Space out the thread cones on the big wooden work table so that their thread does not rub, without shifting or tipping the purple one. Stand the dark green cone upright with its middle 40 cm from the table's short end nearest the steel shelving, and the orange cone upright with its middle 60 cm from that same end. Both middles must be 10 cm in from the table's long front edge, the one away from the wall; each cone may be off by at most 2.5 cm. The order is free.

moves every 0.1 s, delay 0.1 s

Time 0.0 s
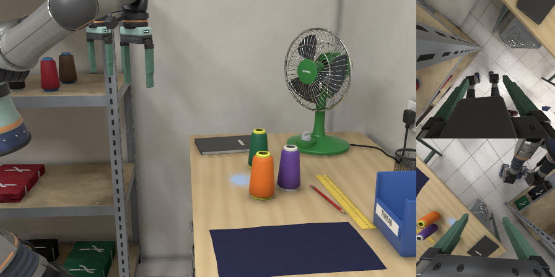C517 R450554539502600500425501566080e432503470 L409558607500600499574500433080e347524632

hold
R501500500
R505501499501502499500
R513501497503505498500
R521502496505507497500e499511491
R529504494507510496500e499514489
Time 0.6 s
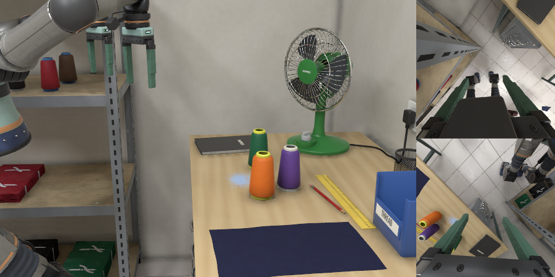C517 R452554538504600502428501569080e432505469 L409558607500600499574499433080e347524632

R535506492508513495500e500519488
R541509490509515495500e501525488
R544514488509516494500e502529490
R546518489508516494500e503532492
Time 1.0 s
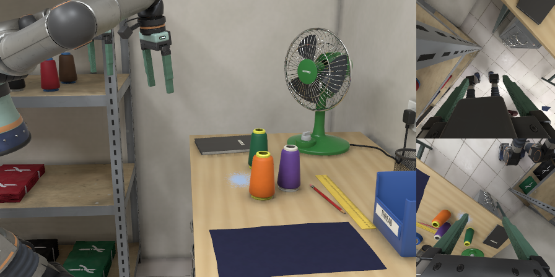C517 R467557535511599513441496581080e432513464 L409558607500600499574499433080e347524632

R547523491508515494500e505536496
R547528494507515494500e507537500
R545530499506514494500e509535508
R542531506504512494500e511534513 Le499500500
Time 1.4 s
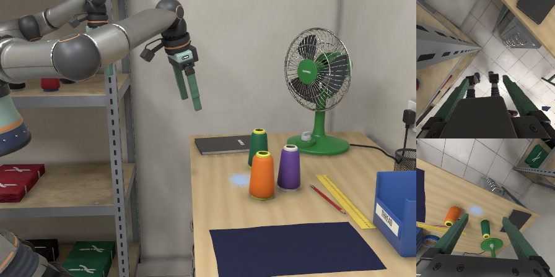C517 R487567531523595521461489591080e434528462 L409558607500600499574499433080e347524632

R538531513502509493500e512532518
R535528520501507492500e513527523
R532525525500505492500e514523528
R528518529499503491500e513517529
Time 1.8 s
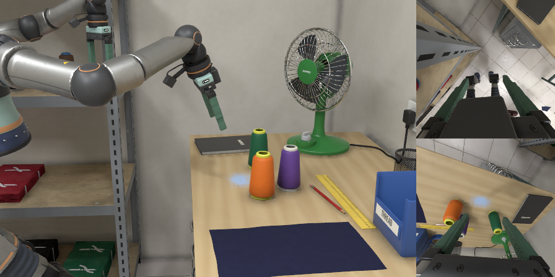C517 R504580536534592521473488596080e439542470 L409558607500600499574499433080e347523632

R524512532498501490500e512512529
R521505531497500490500e511506528
R518500530497500490500e509504526
R515497526498499491500e507502522
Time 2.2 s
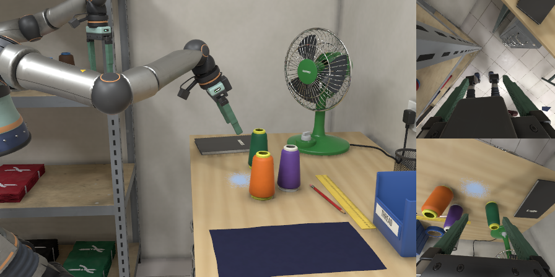C517 R515586549546587517474495596080e445548483 L409558607500600499574500433080e347523632

R511496522498499492500e505501518
R508496515499499494500e503499511
R505497509499499496500
R502499504
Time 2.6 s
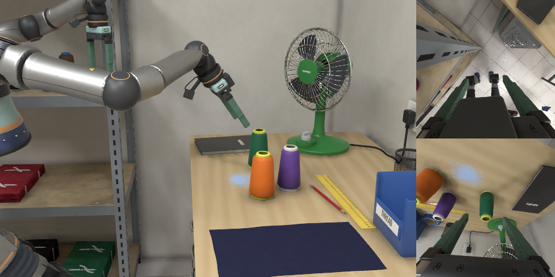C517 R520584558556582515473500596080e447548491 L409558607500600499574500433080e347523632

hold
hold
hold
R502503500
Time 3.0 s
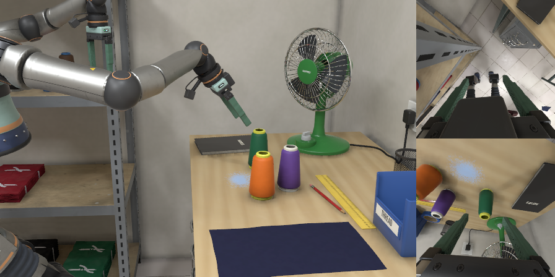C517 R521584560557581515472502596080e448548492 L409558607500600499574499433080e347523632

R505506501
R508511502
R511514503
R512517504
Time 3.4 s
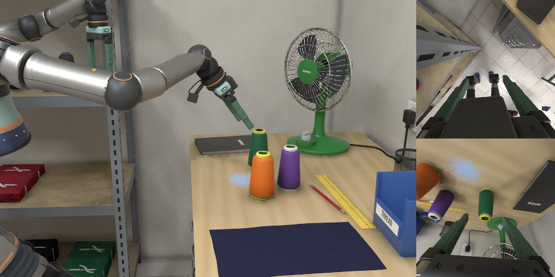C517 R523587560557581515472501596080e448549493 L409558607500600499574499433080e347523632

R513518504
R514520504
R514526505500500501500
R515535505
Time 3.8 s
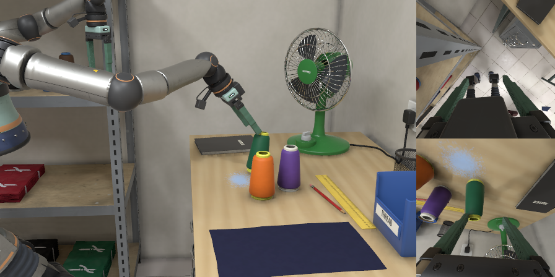C517 R529591562559579515473502596080e448551498 L408557607501600499574499433080e347523632

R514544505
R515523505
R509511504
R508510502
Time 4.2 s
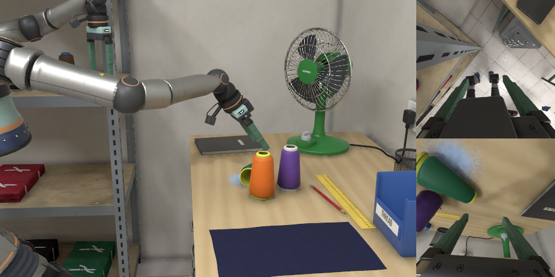C517 R535604564557581515473502596080e448554506 L409557607500600499574499433080e347524632

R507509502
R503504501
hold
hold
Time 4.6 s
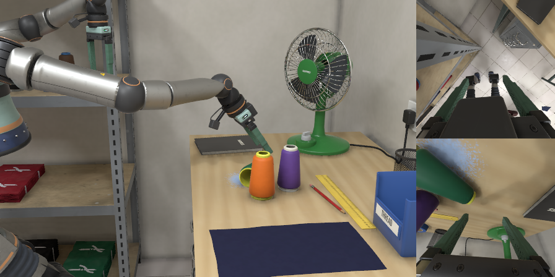C517 R537607564556581515472501596080e448555511 L409558607500600499574499433080e347523632

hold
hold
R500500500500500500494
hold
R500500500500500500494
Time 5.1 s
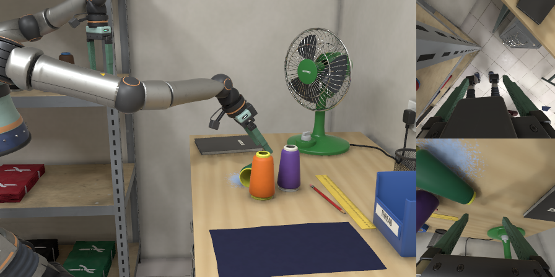C517 R537607564557581515472501596076e448555510 L409558607500600499574499433080e347523632

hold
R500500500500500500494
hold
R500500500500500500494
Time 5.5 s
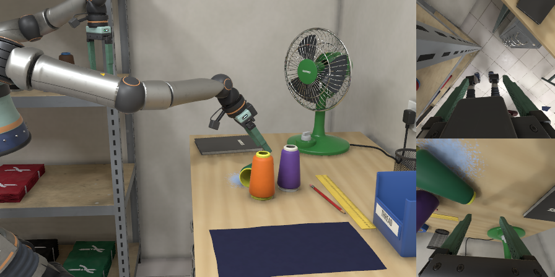C517 R537607564557581515472501596064e448555510 L409558607500600499574499433080e347523632

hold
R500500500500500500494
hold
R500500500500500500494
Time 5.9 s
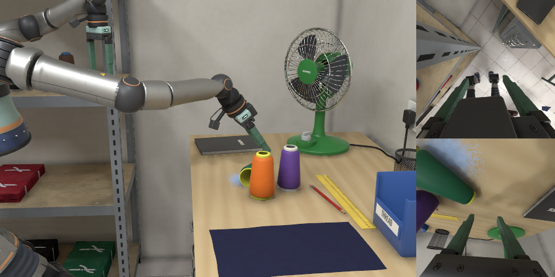C517 R537607564557581515472501596052e448555510 L409558607500600499574499433080e347523632

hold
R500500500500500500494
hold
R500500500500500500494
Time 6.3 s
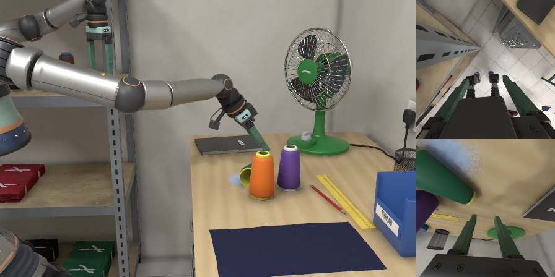C517 R537607564556581515472501596039e448555510 L409558607500600499574499433080e347523632

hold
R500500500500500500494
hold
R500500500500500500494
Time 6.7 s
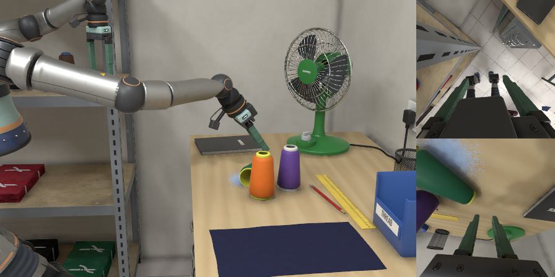C517 R537607564556581515472501596027e448555510 L409558607500600499574499433080e347523632

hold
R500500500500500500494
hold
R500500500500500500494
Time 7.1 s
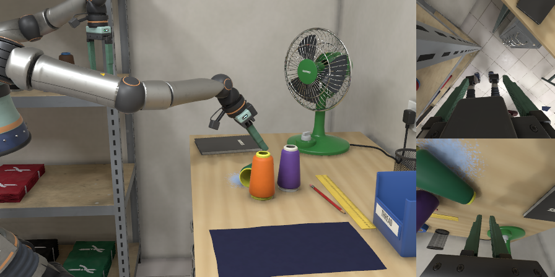C517 R537607564556581515472501596015e448555510 L409558607500600499574499433080e347523632

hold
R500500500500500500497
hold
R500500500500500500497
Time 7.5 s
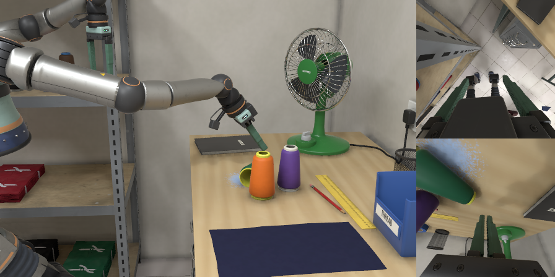C517 R537607564556581515472501596002e448555510 L409558607500600499574499433080e347523632

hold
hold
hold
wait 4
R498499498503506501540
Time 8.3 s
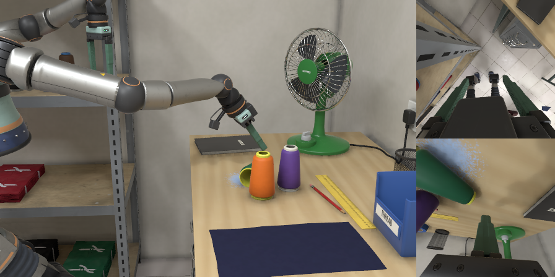C517 R537607564556581515472501596000e448555510 L409558607500600499574499433080e347523632

R496498496506513503540
R495498495507515503540
R494498495506515503540
R494498495506515503540
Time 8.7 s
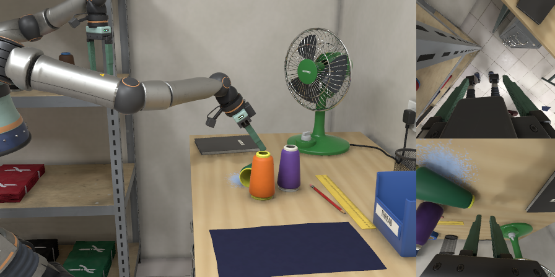C517 R535606563556582512490492599024e448555509 L409558607500600499574499433080e347523632

R495498494507515504540
R496499493507515504540
R496498494506515503534
R495498494506515503500
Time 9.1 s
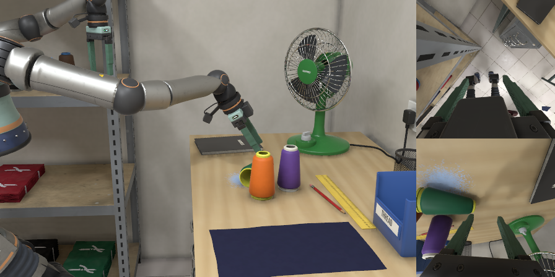C517 R533606560554584508513483598060e448555507 L409558607500600499574500433080e347523632

R496498494507515503500
R496498494507515503500
R496498494506514504500
R496498494506515504500
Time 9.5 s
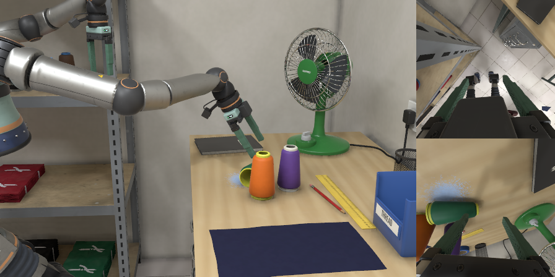C517 R532605557551586504535474590080e448555506 L409558607500600499574499433080e347523632

R497499494507515503500
R497499494507515503500
R497499492506515503500
R497499493506515503500
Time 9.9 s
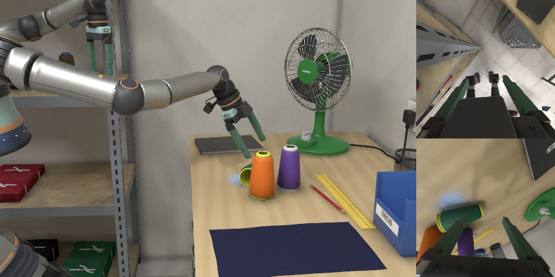C517 R530604554548588502556468576080e448555505 L409558607500600499574499433080e347523632

R497499493506515503500
R497499493507515504500
R496500493507515504500
R497500493506515503500
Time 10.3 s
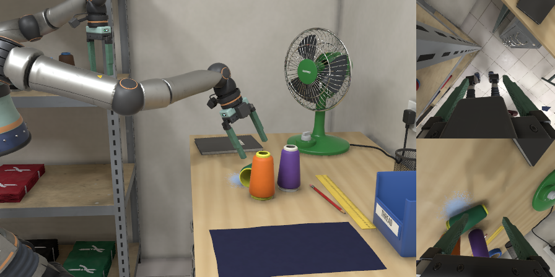C517 R529604551543590500573465558080e448555505 L409558607500600499574499433080e347523632

R497499493506515503500
R498499493506515503500
R498500494506514503500
R497501494507514503500e500505500
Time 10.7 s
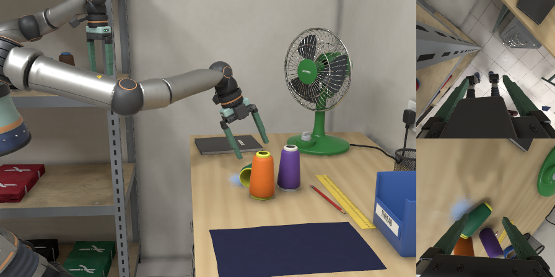C517 R528603548539592499586464537080e448555504 L409558607500600499574499433080e347523632

R497501493507515503500e500504499
R498500494506515503500
R498499493506515503500
R498500493507515504500
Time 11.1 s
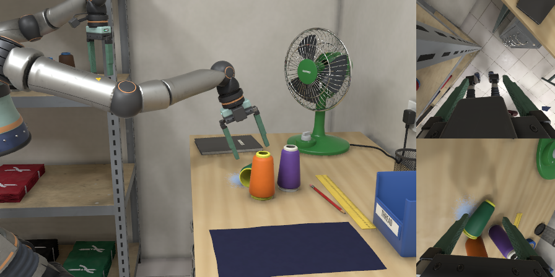C517 R527603545535594500593466513080e447556503 L409558607500600499574499433080e347523632

R498501493507515504500
R498500494506515503500
R499500493506515503500
R499501493506515503500
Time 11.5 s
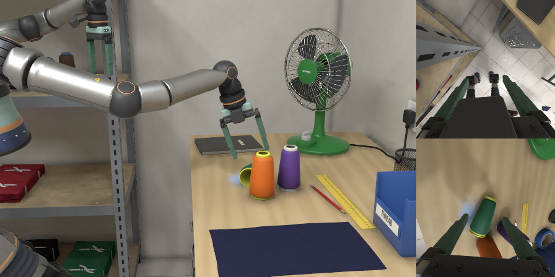C517 R526604542530595502595471488080e447556502 L409558607500600499574499433080e347523632

R499501492507515503500
R500502493507515503500
R500502494506514503500
R500502497503508502500
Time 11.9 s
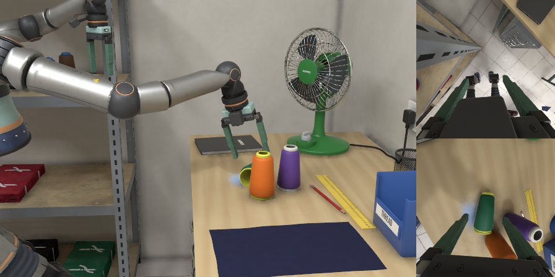C517 R525604539526596506591477465080e447556500 L409558607500600499574499433080e347523632

hold
R500500500500500500500
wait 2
R500503500
R501506500
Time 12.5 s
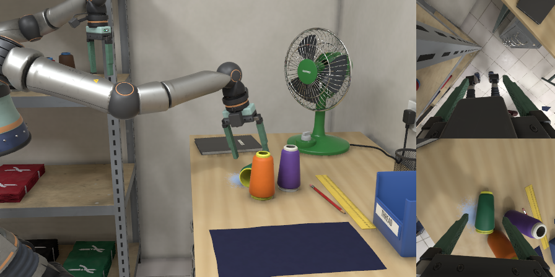C517 R525605539525597506589479460080e447556500 L409558607500600499574499433080e347523632

R502510501
R503513502
R503515501500499500500
R504515501
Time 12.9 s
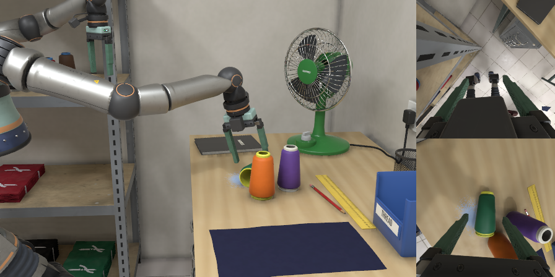C517 R526609539525597506589479460080e447557502 L409558607500600499574499433080e347523632

R504515500
R504514500
R503511500
R501508500
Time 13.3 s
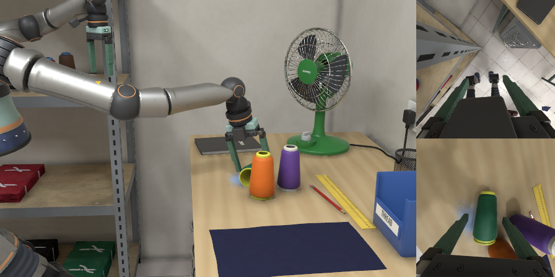C517 R528615539525597506590479461080e447558505 L409558607500600499574499433080e347523632

R500504500499500500500
R498502501499501501500
R496501503499501502500
R494501504499502503500
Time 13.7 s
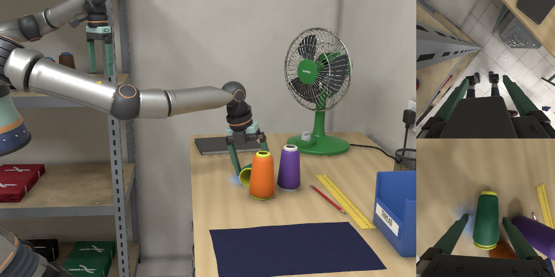C517 R528617539525597506590479461080e447558506 L409558607500600499574499433080e347523632

R492501505498502503500
R491501505498503503500
R490501505498503504500
R489501505498503504500
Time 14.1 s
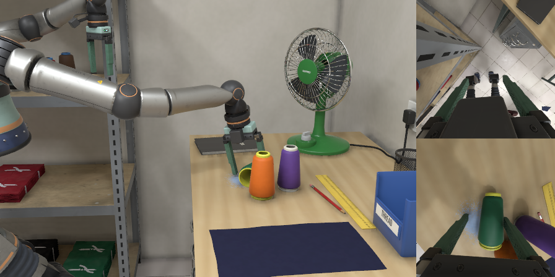C517 R525618541521598502589482458080e447558508 L409558607500600499574500433080e347523632

R489501506498503504500
R488502506498503505500
R489502506497503505500
R490502506497504505500
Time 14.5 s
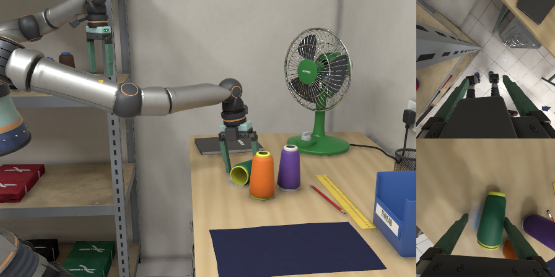C517 R520618544514599499588487455080e447558511 L409558607500600499574500433080e347523632

R489502507498504505500
R489502507498503504500
R489501506498502504500
R490501505498503504500
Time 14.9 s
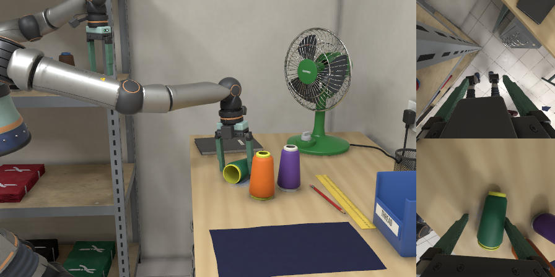C517 R515619546508600494586491450080e447557515 L409558607500600499574500433080e347523632

R491502504498503503500
R492502504499502503500
R494501503499501503500
R497500502499501502500
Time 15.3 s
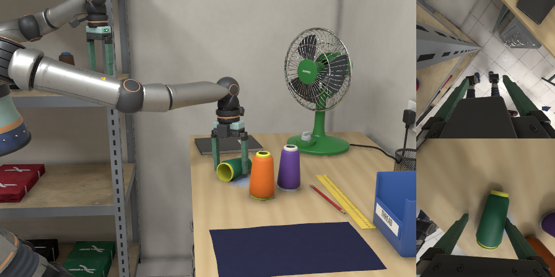C517 R511620548502600491585493447080e447557518 L409558607500600499574500433080e347523632

R498500501
hold
hold
hold
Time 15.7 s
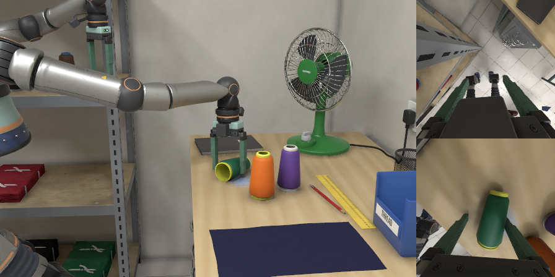C517 R510620549501600491584494447080e447557519 L409558607500600499574500433080e347523632

R502501500500501500500
R504501500501503500500
R505500503502504500500
R506500504502504500500
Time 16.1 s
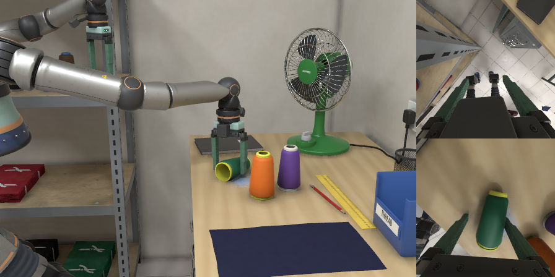C517 R511620549500600491583495445080e447556521 L409558607500600499574499433080e347523632

R504501504501503500500
R503501504500503500500
hold
hold
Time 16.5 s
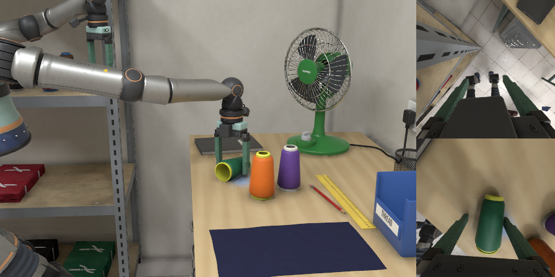C517 R513620550499600493580496440080e446551528 L409558607500600499574500433080e347523632

hold
hold
hold
R500500500500500500497
hold
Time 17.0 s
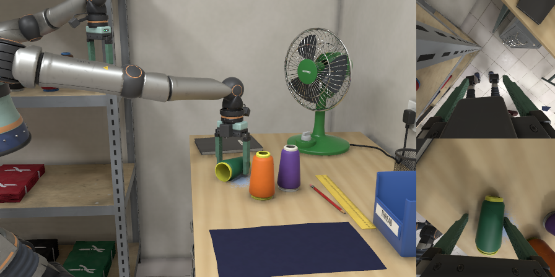C517 R513620551500600493580496440080e446550529 L409558607500600499574499433080e347523632

R500500500500500500497
R500499500500500500497
R500499500501500500497
R500500500501500500497
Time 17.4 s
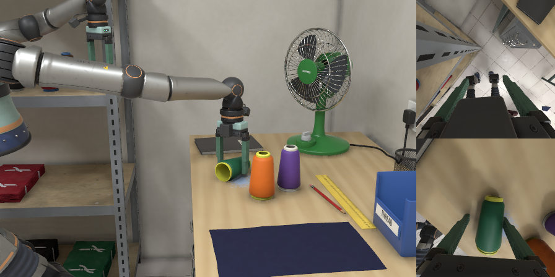C517 R513620551500600493580496440072e446550529 L409558607500600499574499433080e347523632

R500501500500500500497
R500500501500500500497
R500500501500500500497
R500500500500500500497
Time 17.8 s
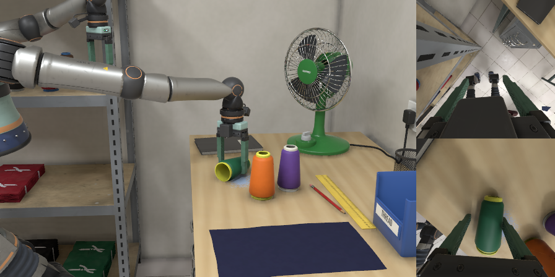C517 R513620551500600493580496440066e446550528 L409558607500600499574499433080e347523632

R500500500500500500497
R500500500500500500497
R500500500500500500497
R500500500500500500497
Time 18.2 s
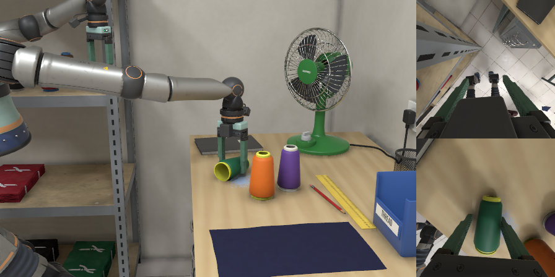C517 R513620551500600493580496440061e446550528 L409558607500600499574500433080e347523632

R500500500500500500497
R500500500500500500497
R500500500500500500497
R500500500500500500497
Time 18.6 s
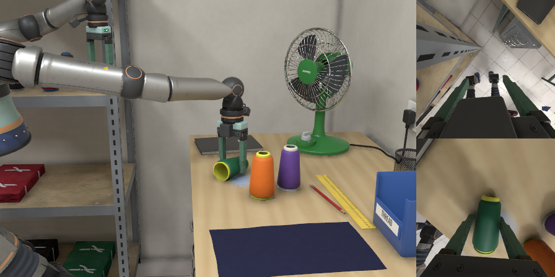C517 R513620551500600493580496440055e446550528 L409558607500600499574499433080e347523632

hold
R500500500500500500497
hold
R500501500500500500497
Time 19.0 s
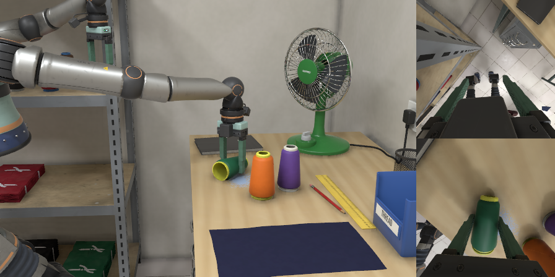C517 R513620551500600493580496440050e446550528 L409558607500600499574499433080e347523632

hold
R500500500500500500497
hold
R500500500
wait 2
R500497501501500499500
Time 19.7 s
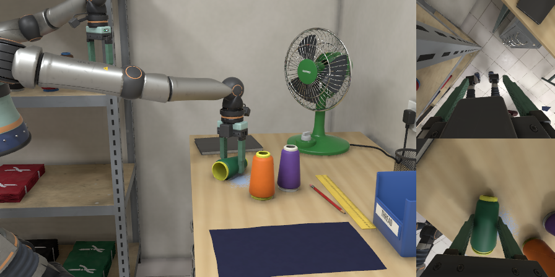C517 R513620551500600493580496440047e446550528 L409558607500600499574499433080e347523632

R500493501503500498500
R500491499504500497500
R500490499505500496500
R500490500506500495500e498515473
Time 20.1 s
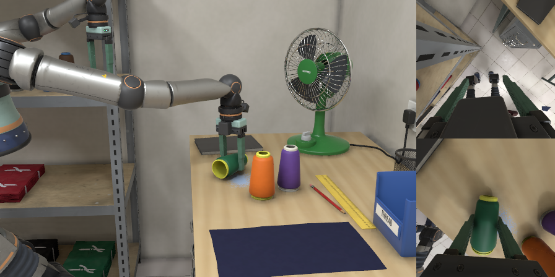C517 R513617551503600497580496440047e447555520 L409558607500600499574499433080e347523632

R500490500507500495500
R500494500
hold
hold
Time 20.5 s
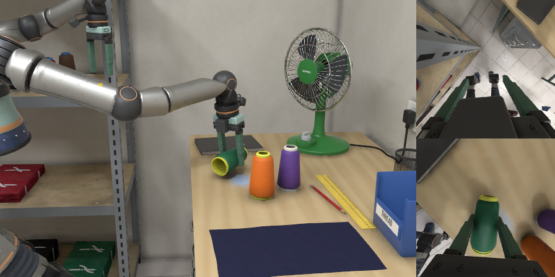C517 R513614551509599505580496440047e446560510 L409558607500600499574499433080e347523632

hold
R500497500504500497500
R500494501508500494500
R500493500510500493500
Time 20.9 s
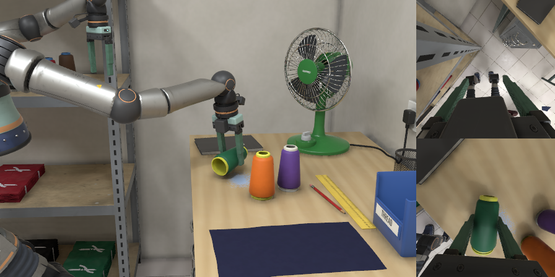C517 R513614551512599509580496440047e446561508 L409558607500600499574499433080e347523632

R500493501510500492500
R500492500511500491500
R500492500512500491500
R500492501512501491500
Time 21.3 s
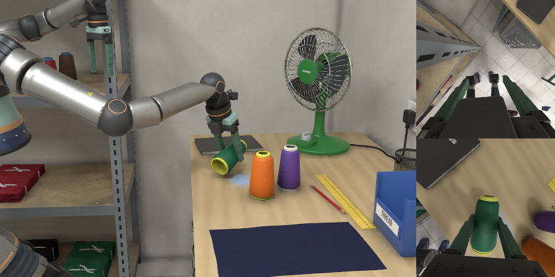C517 R513610551525594524579495439047e443565494 L409558607500600499574499433080e347523632

R499492501512501491500
R499492501513500491500
R500492500513499490500
R500493500513500490500e485505475
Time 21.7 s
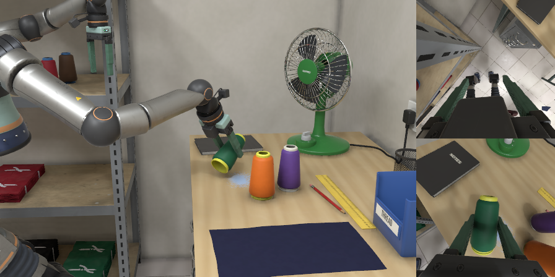C517 R513607552537583541578496438047e438566481 L409558607500600499574499433080e347523632

R499494501513500490500
R499494501513500489500
R499494500513500489500
R499495499513500490500
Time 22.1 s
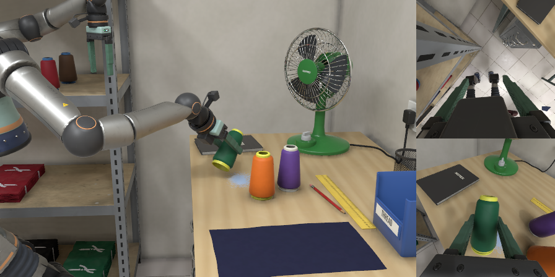C517 R513604552549567556577496437047e431568471 L409558607500600499574499433080e347524632

R499496499513500490500
R498496499513500490500
R498497499513500490500
R498497499512500490500
